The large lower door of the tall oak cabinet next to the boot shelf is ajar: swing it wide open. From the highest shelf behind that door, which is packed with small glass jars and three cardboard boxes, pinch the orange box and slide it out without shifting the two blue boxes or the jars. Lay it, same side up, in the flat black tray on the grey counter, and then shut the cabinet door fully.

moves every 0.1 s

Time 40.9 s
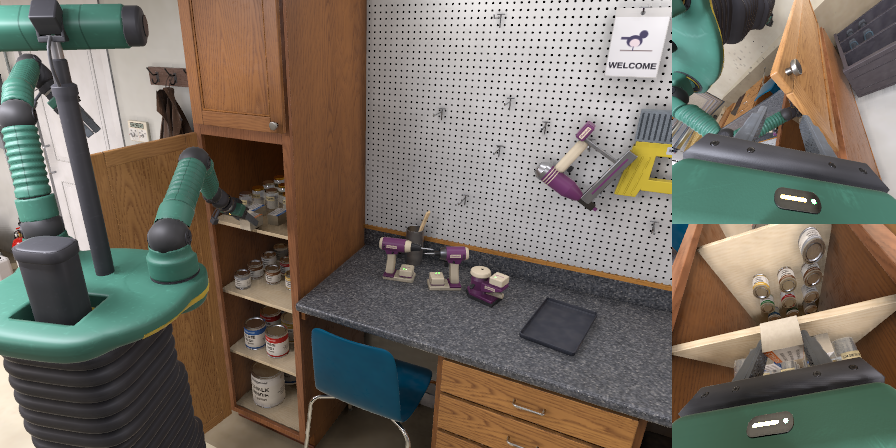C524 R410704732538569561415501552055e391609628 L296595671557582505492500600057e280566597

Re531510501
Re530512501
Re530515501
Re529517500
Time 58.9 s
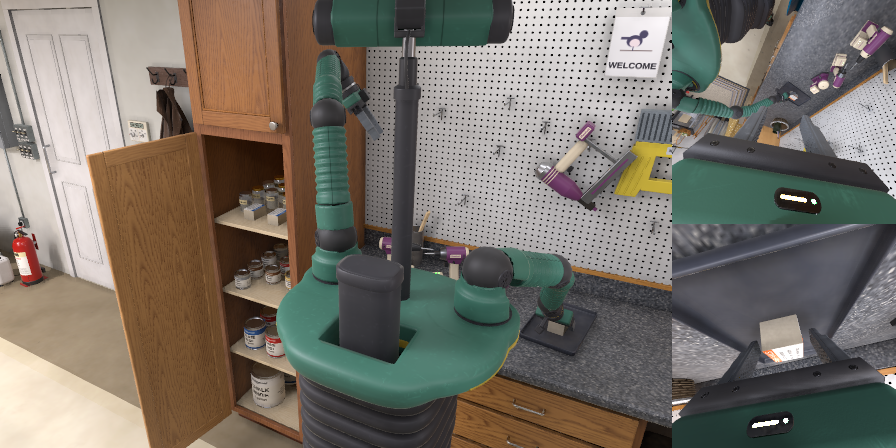C524 R699768631546569556423501563084e643666546 L533594639556582487523500597057e495566576

R499501498
R498496496
R496491494
R494486493
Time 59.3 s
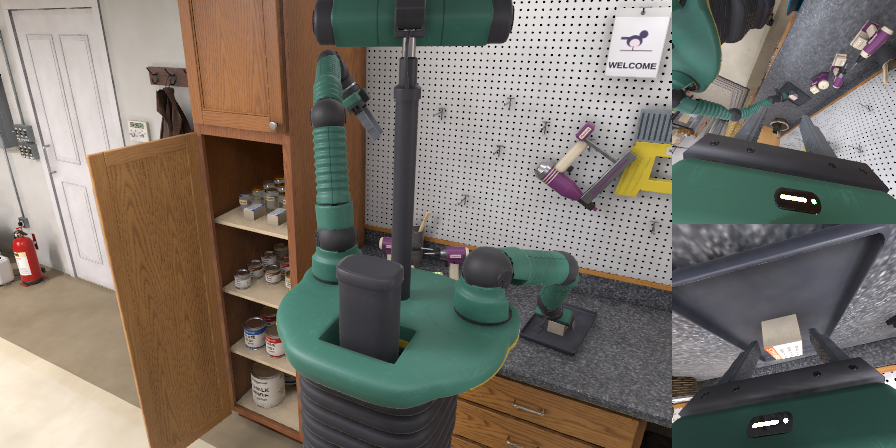C524 R697765629546569556423501563084e647662544 L533594639556582487523500597057e495566577

R493482490
R491477487
R489473484499501501500
R486468482
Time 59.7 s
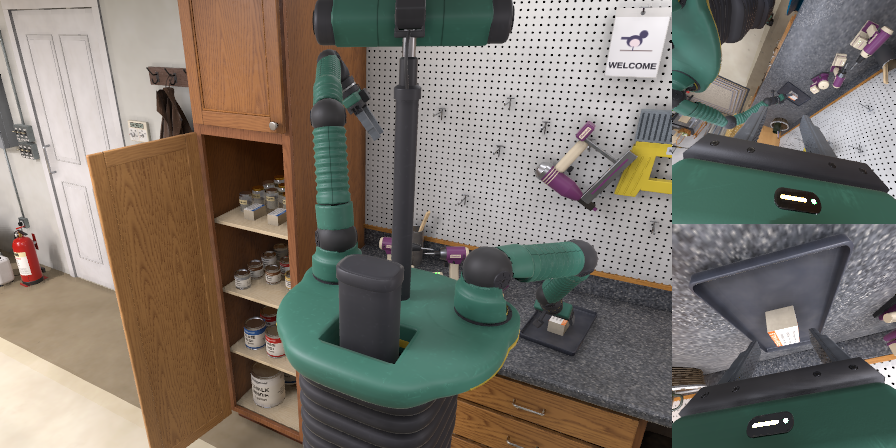C524 R693755623547569555423501564084e654650537 L533594639556582487523500597057e495566577

R485465480
R486465478500501500500
R487466477
R488468477500501501500
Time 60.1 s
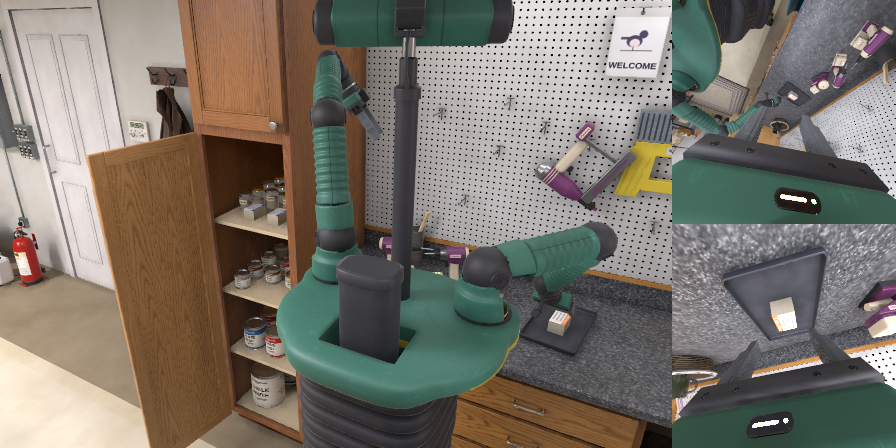C524 R686739614547569555424501565084e658634527 L533594638556582487523500597057e495566577

R488469477
R488468477500502500500
R487468476
R484467476499501500500
